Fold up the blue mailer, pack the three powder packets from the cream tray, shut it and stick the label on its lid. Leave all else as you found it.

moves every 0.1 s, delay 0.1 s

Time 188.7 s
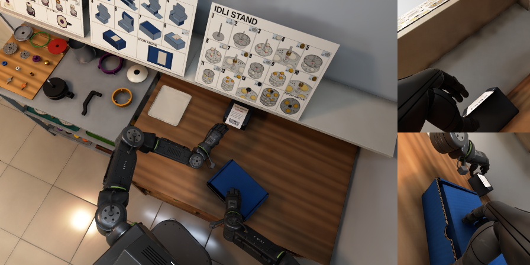C568 R533811297511599511504488599081t512489603i517581606m504589606r489590602l477587586e575733223 L528807375550562560459578453035t512485605i518437606m504437605r490436603l477435592e431760347

Ri500501500
Ri500500501 L500499499
hold
Ri500499500
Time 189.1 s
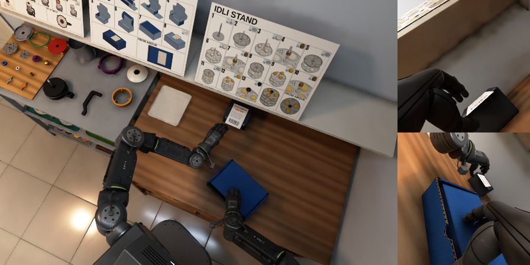C568 R533811297511599511504488599081t512489603i517582606m504589606r489590602l477587586e575733223 L528807375550562560459578453035t512485605i518437606m504437605r490436603l477435592e431760347

Ri500500499
Ri500502499
Ri501505498
Ri501507498
Ri501508497
Ri501509497
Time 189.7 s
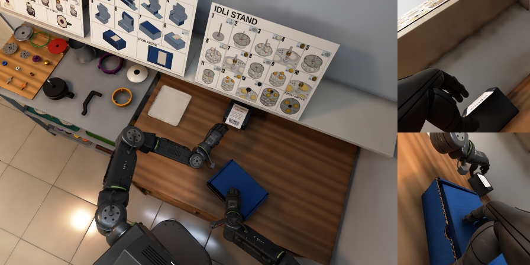C568 R533811297511599511504488599081t512489603i518583606m504589606r489590602l477587586e575733223 L528807375550562560459578453035t512485605i518437606m504437605r490436603l477435592e431760347

Ri500508497
Ri500508497
Ri500505498
Ri500502499
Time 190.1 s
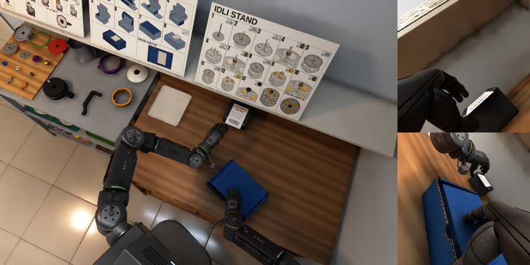C568 R533811297511599511504489599081t512489603i518587605m504589606r489590602l477587586e575733223 L528807375550562560459578453035t512485605i518437606m504437605r490436603l477435592e431760347

hold
hold
hold
Ri500503499
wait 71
L505504511
L510508522500499500500
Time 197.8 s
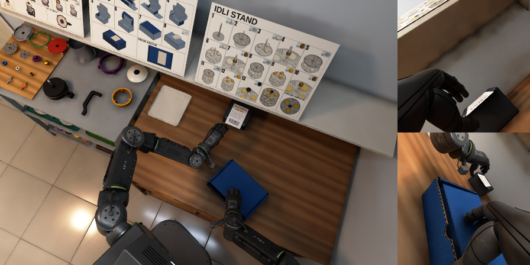C568 R533811297511599511504489599081t512489603i518588605m504589606r489590602l477587586e575733224 L528808376550562560459578453035t512485605i518437606m504437605r490436603l477435592e432760347

L513510530
L513508529
L512505525
L509502520
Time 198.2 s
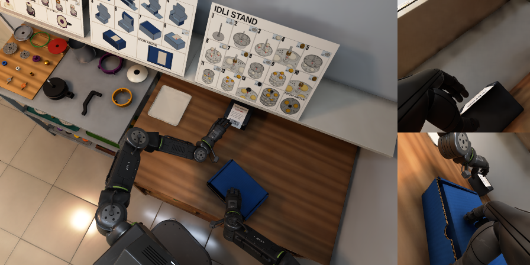C568 R533811297511599511504489599081t512489603i518588605m504589606r489590602l477587586e575733224 L533811385550562560459578452035t512485605i518437606m504437605r490436603l477435592e436762346

L506500513
hold
hold
L500499499
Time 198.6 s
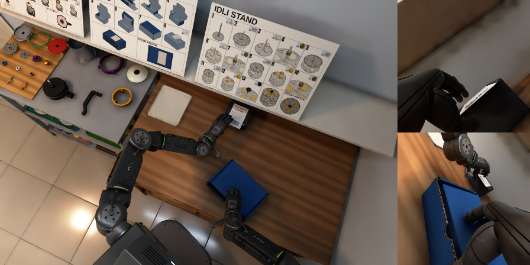C568 R533811297511599511504489599081t512489603i518588605m504589606r489590602l477587586e575733224 L534811389550562560459578452035t512485605i518437606m504437605r490436603l477435592e438763346

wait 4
Lt500498500i500502500m500502500r500502500l500502500
Lt500495500i500506500m500505500r500506500l500505500
Lt500495500l500505500
Lt500495500i500506500m500505500r500506500l500505500
Lt500495500i500506500m500505500r500506500l500505500
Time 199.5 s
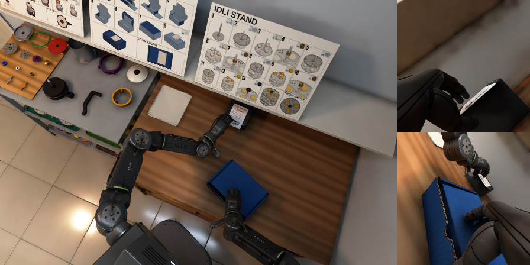C568 R533811297511599511504489599081t512489603i518588605m504589606r489590602l477587586e575733223 L534811389550562560459578452026t513481605i518442606m504441605r490442603l477439592e438763346

Lt500495500i500506500m500505500r500506500l500505500
Lt500495500i500506500m500505500r500506500l500505500
Lt500495500i500506500m500505500r500506499l500505500
Lt500495500i500506500m500505500r500506499l500505500
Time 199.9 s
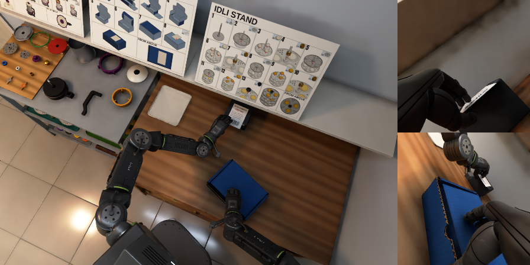C568 R533811297511599511504489599081t512489603i518588605m504589606r489590602l477587586e575733223 L534811389550562560459578452014t513475605i518449606m504447605r490449603l477445592e438763346

Lt500495500i500506500m500505500r500506500l500504500
Lt500494500i500507500m500505500r500505500l500504500
Lt500494500i500501499m500505500r500505500l500504500
Lt500494500m500505500l500504500
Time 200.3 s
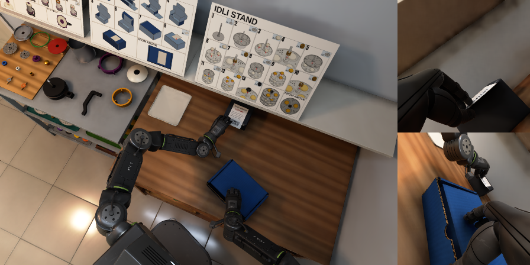C568 R533811297511599511504489599081t512489603i518588605m504589606r489590602l477587586e575733224 L534811389550562560460578452005t513470605i518453607m504452606r490455602l477450592e438763346

Lt500495498i500505498m500501499r500505500l500507500
Lt501491496i500508498m500503498l500507500
Lt501491496
hold
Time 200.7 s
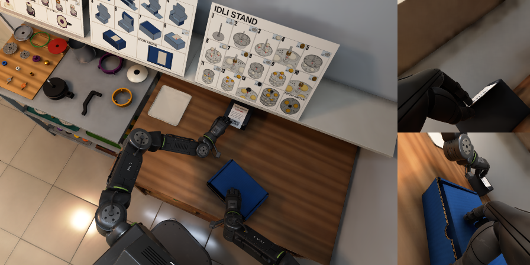C568 R533811297511599511504489599081t512489603i518588605m504589606r489590602l477587586e575733224 L534811389550562560460578453003t513469605i518455606m503453606r489460602l477458592e438763346

hold
Lt501490497i499506498
hold
hold
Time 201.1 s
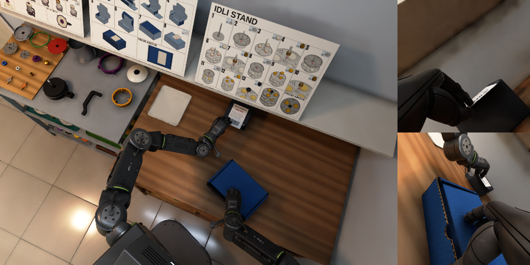C568 R533811297511599511504489599081t512489603i518588605m504589606r489590602l477587586e575733224 L534811389550562560460578453002t513469605i518456606m503452606r489461602l477459592e438763346

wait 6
Li499507498
hold
hold
hold
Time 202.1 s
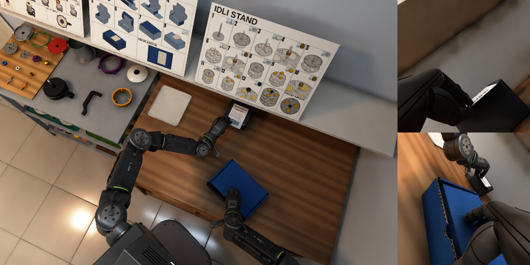C568 R533811297511599511504489599081t512489603i518588605m504589606r489590602l477587586e575733224 L534811389550562560460578453002t513469605i518456606m503452606r489461602l477459592e438763346

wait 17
Lt500491497i499507497m500502499
hold
hold
hold
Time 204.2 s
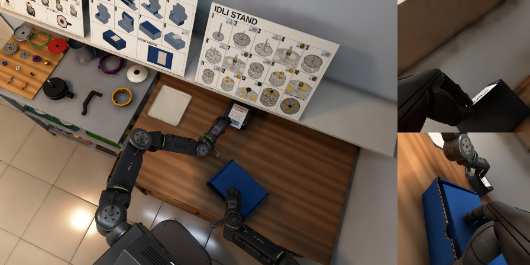C568 R533811297511599511504489599081t512489603i518588605m504589606r489590602l477587586e575733224 L534811389550562560460578453002t513469605i518456606m503452606r489461602l477459592e438763346

hold
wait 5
L498499496
R500499499 L495496492e497495502
R500495499 L493492486
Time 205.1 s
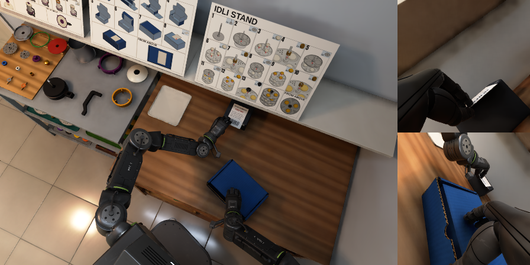C568 R533811297511599511504489599081t512489603i518588605m504589606r489590602l477587586e575733223 L534811388550562560460578453001t512468604i518456606m503452606r489461602l477459592e438762346

R499490498 L490487479
R498483497 L486481472t501495498i499509496m500505498
R498480497 L486478472
R502479499501499499500 L487477475
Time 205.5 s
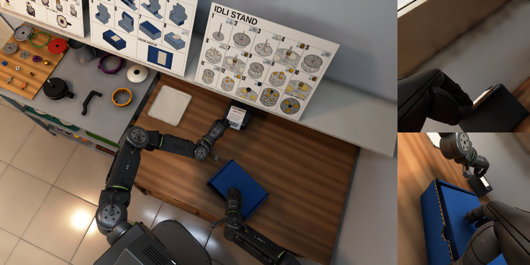C568 R532808296511599511504488599081t512489603i518588605m504589606r489590602l477587586e575730222 L531807382550562560460578452000t512466604i517458605m503453605r489461602l477459592e433759347

R507481498503497497500t500507502i500497501m500498500r500497500l500498501 L489476478i500505498m500501499
R515484495507494493500i500495501m500495500r500495500l500496502 L492475483
R522488491511490490500t500509502i500493501m500493500r500493500l500496502e507499469 L494474487
R528491489513488488500i500491500m500489500r500490500l499495502 L495474490
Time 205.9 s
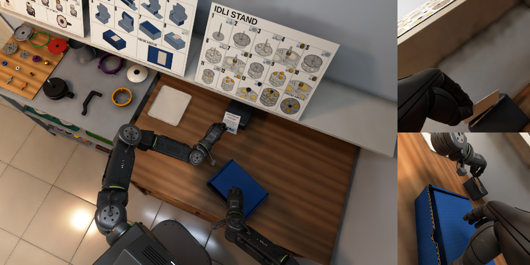C568 R535802296514598516499484599077t512495604i517583606m504586605r489586602l477582589e576727216 L528799376550563560459578452000t512466604i518458605m503453605r489461602l477459592e428756348

R531492488515486487500t500507500m500489500r500493500l499495502 L496474491
R531493488515486486500t500510500m500488500r500491500l499494502e507519448 L497475492e495487502
R531494489515486486500i500495499m500495500r500494500l500495501e505525446 L497476491500501500500e495487502
R531495490514488487500t500509500i500491500m500495500r500490500l500496500 L496477486500503500500
